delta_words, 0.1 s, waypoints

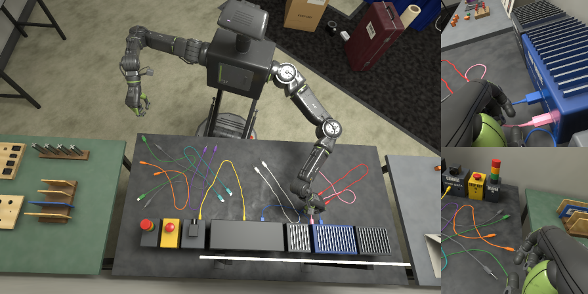R -289 1028 617, 35 93 -14, -35 -1 -94, 4, tips 17 33 106, 18 61 108, 6 44 74, -10 40 66, -21 39 59. L 502 1195 184, 3 92 -38, -100 -1 -9, 5, tips 18 -32 106, 18 -62 108, 6 -44 74, -10 -41 64, -22 -40 58. Base. Camera 1258, 5 92 40, 100 -6 0

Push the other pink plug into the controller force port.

R right 1 tipaway 0t500500500i500500500m500500500r500500500l500500500 L right 8 up 15 away 22 cw 13 open 1t500499500i500501500m500499499r500500500l500500500 B500500500
